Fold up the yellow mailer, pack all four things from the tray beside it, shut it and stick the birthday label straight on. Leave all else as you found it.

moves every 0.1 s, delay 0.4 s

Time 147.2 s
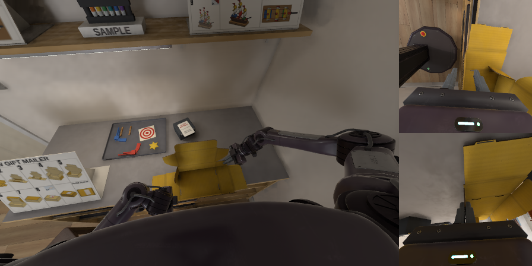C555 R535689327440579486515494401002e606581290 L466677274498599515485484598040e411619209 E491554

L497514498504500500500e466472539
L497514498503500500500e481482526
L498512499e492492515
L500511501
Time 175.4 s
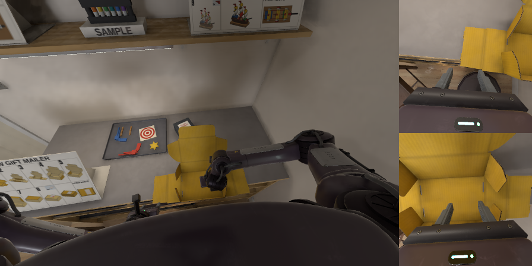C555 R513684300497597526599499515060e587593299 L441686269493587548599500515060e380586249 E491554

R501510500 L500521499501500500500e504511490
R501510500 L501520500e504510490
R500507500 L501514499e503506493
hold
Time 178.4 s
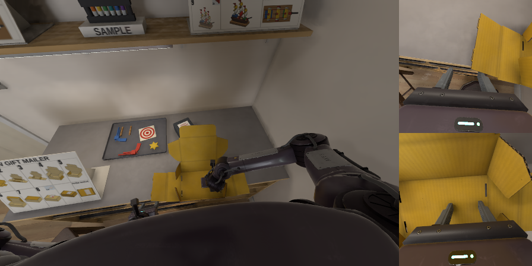C555 R515698302497597526599500511059e586595298 L438693274493582557598494521060e380592235 E491554

L519488504502507489500
L519488503502506489500
L520488502501504490500
L522489501500502491500
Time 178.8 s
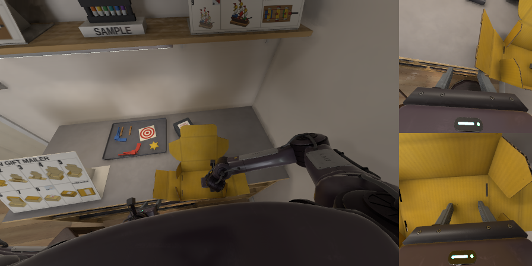C555 R515698302497597526599500511059e586595298 L444687275508580559596479516059e377586233 E491554

L523490501499501492500
L522491501499501492500e500500507
L513494500
hold
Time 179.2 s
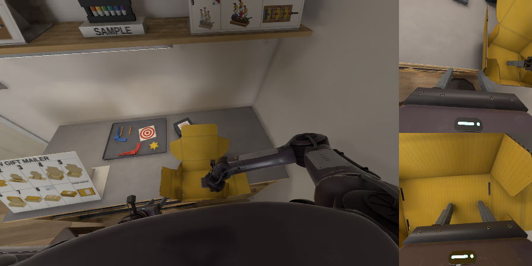C555 R515698302498597526599500511059e586595298 L453682277524577559593464510060e375583232 E491554

hold
L501499499
hold
R501500500
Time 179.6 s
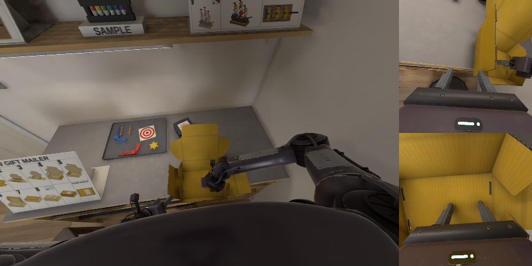C555 R515698302497597526599500511059e586595298 L458679277529576558590458510060e375583234 E491554

R504500502500501500500
R507500503
R506503503501501500500
R504505501
R502504499
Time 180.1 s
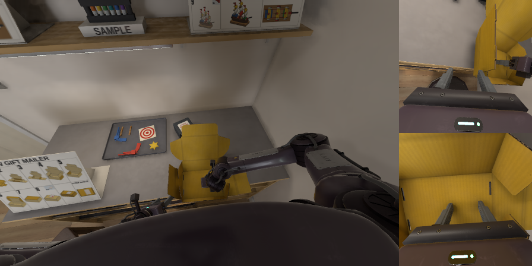C555 R515698302497597526599500511060e586595298 L459679277529576558590458510060e376583234 E491554

hold
hold
L504496504498501499500
L507493509496502499500
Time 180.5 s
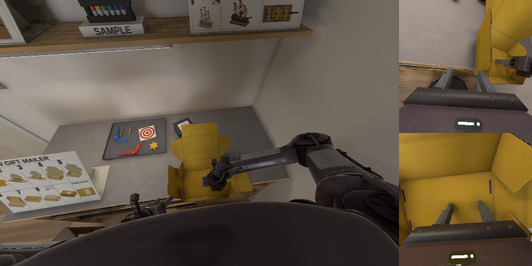C555 R516698304497596526600500510060e587594298 L458679277529576558590458510060e376583234 E491554

L507492511496503500500
L507492511496503500500
L507491511496502500500
L508491510496502500500
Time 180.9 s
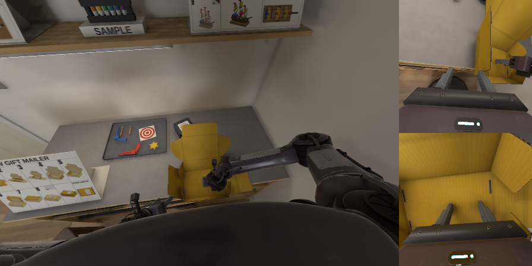C555 R516698304498596526600500510060e587594298 L459678279531577556590457509060e375582235 E491554

L510493512495503500500
L512496513495503501500
L512498513495502502500
L511499512495502502500
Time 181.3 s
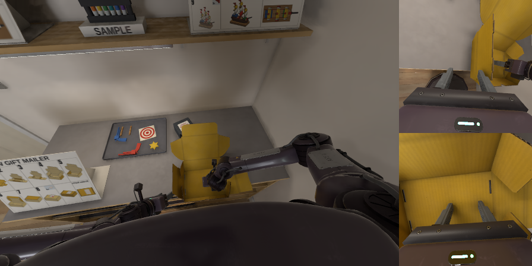C555 R516698304498596526600500510060e587594298 L462675283533580550590458509060e374579237 E491554

L511498512495502502500
L511498511495501502500
L507498507497501501500
hold
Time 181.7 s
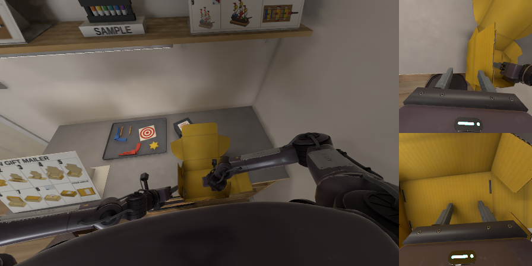C555 R516698304498596526600500510060e587594298 L466674288533584543591460508060e375579242 E491554

hold
hold
L505501500499499500500
L508502501498499500500
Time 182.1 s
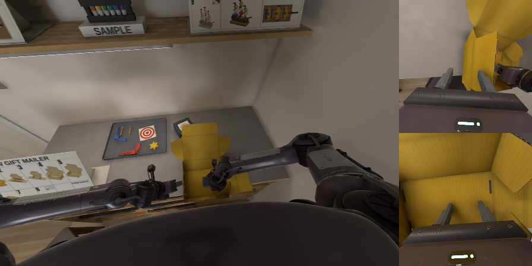C555 R516698303497596526600500510060e587594298 L470673292532587537592462508060e378580249 E491554

L509503502498499500500
L510503502498499500500
L509504503497500500500
L509505504497501500500
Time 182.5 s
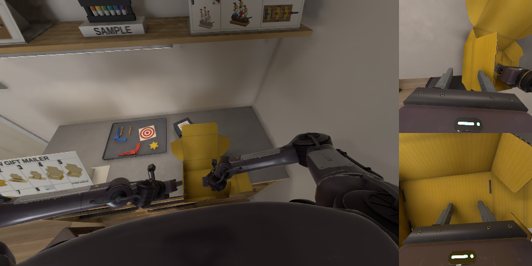C555 R516698304498596526600500510060e587594298 L471673293532587536592462509060e379581251 E491554

L509505504497501500500
L507505504497500500500
L505504503
hold
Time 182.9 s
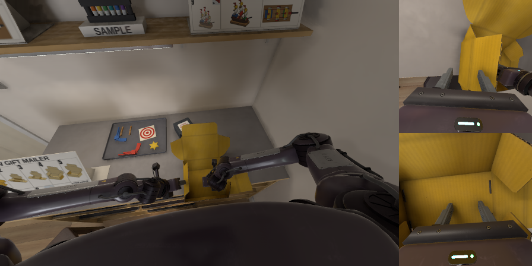C555 R516698304498596526600500510060e587594298 L474675294533589533592462511060e382584255 E491554

hold
hold
L501503501500500501500
L501505501
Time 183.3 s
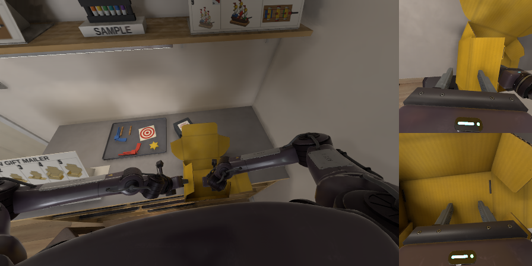C555 R516698304498596526600500510060e587594298 L477676295534589529592462511060e383585257 E491554

L501506501501500501500
L502507500
L501509499500500503500
L500510499499500505500
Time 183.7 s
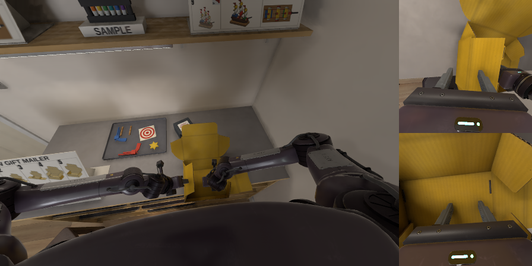C555 R516698304498596527600500510060e587594298 L477676295534589529592462511060e384585258 E491554

L500507499
hold
L498504499500500502500
hold
